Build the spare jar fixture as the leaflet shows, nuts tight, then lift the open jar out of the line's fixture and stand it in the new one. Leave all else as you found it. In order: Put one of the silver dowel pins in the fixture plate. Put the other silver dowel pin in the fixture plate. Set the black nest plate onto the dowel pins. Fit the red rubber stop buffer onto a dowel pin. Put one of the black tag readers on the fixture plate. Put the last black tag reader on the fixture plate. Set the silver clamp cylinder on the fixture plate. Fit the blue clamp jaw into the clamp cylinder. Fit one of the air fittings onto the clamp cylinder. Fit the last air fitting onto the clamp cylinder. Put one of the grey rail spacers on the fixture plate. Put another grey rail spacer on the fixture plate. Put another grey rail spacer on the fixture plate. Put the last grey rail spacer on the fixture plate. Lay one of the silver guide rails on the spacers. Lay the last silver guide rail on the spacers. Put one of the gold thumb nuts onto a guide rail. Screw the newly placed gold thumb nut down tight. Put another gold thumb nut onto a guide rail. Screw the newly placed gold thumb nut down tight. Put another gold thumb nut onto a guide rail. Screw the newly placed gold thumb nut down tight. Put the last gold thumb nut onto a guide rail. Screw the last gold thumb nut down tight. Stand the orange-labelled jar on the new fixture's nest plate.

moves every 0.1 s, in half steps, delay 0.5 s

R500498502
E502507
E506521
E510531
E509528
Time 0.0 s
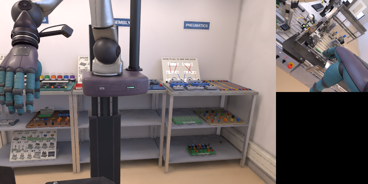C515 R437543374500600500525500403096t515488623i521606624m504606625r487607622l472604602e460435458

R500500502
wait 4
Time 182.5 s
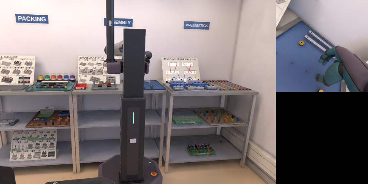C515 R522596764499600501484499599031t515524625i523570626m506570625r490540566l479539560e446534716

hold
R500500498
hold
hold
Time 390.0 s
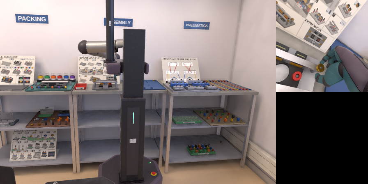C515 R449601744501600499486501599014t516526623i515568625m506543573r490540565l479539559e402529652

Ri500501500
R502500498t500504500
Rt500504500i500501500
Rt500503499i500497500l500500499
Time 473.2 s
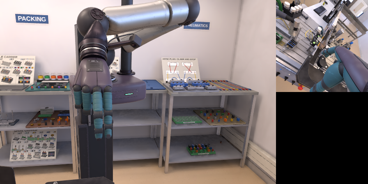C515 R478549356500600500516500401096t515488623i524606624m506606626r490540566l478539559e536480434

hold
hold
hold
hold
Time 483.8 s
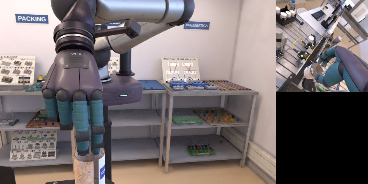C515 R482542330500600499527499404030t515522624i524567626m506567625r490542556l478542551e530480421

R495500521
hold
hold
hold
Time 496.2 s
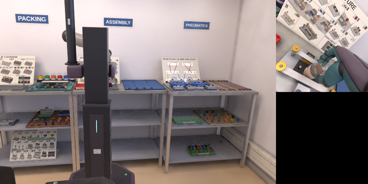C515 R427591732499600498485501599030t515522624i524568626m506566625r490542556l478542551e370506657

R502514498
R502514498
R502512498
R502508498
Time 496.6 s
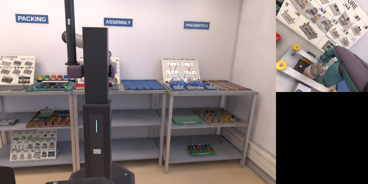C515 R427594732500600500485500599030t515522624i524568626m506566625r490542556l478542551e370508657

R502498498
hold
hold
hold
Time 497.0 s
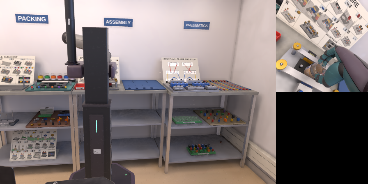C515 R427596732500600500485500599030t515522624i524567626m506566625r490542556l478542551e370509657

hold
hold
Rt500512498i499493499m500496499
Rt500503500i500498500m500499500
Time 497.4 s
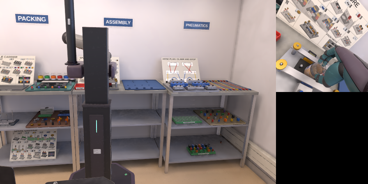C515 R427596732500600500485500599030t515522624i524567626m506566625r490542556l478542551e370509657

R502498498t500498500i500501500m500501500
Rt500497500i500504500m500504500
Rt500494500i500509500m500509500r500500501l500500501
Rt500486500i499516499m500516500r500500503l501498503
Rt500491500i499512499r500499503l500499503
Rt500496500i500506500m500507500r500498506l501498505
Rt500501500i500501500l500499503
Ri500499500r500500504l500500503
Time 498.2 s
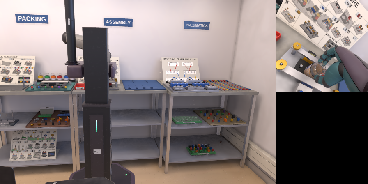C515 R427596732500600500485500599036t515519624i524571626m506569625r490542556l478542551e370509657

Rr500500502l500500502
Rr500500502
Rl501500501
Rr500500502l501500501
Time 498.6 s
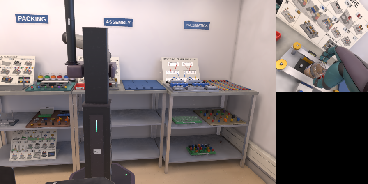C515 R427596732500600500485500599059t515509625i524584626m506584626r490541562l478540556e370509657

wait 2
R502484498
R502468496
R502434496
R508406490e499440480
R529384471e505426478
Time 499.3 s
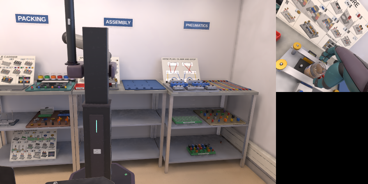C515 R427596732500600500485500599058t515510625i524583625m506584626r490540566l479539559e370509657

R555380447e513424483
R580392420e522424491
R595408403e530432502
R597428399e536442510
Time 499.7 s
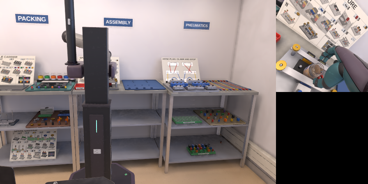C515 R427590732500600500485500599058t515510625i524583625m506584626r490540566l479539559e370503655

R591442404e539452516
R572458426e533464516
R551470446e525476513
R530482467
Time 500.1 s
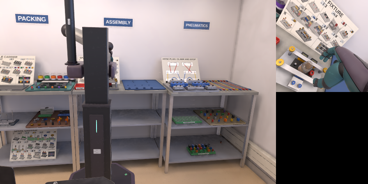C515 R435572724500600500485500599058t515510625i524583625m506584626r490540566l479539559e373491653

hold
hold
hold
hold
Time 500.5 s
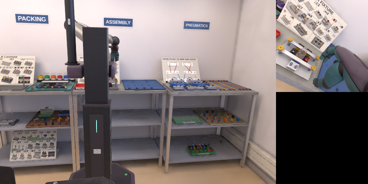C515 R448563710500600500485500599058t515510625i524583625m506584626r490540566l479539559e378484655

hold
hold
hold
hold
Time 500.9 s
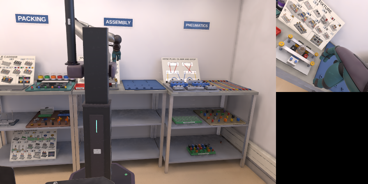C515 R451561707500600500485500599058t515510625i524583625m506584626r490540566l479539559e379484656

hold
hold
hold
hold
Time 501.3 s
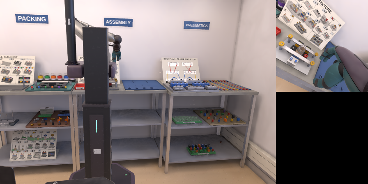C515 R451561707500600500485500599058t515510625i524583625m506584626r490540566l479539559e379483656

hold
hold
hold
hold
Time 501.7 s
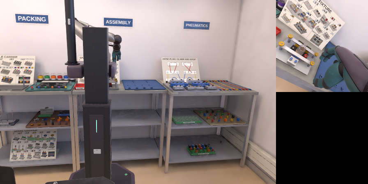C515 R451561707500600500485500599058t515510625i524583625m506584626r490540566l479539559e379483656

done
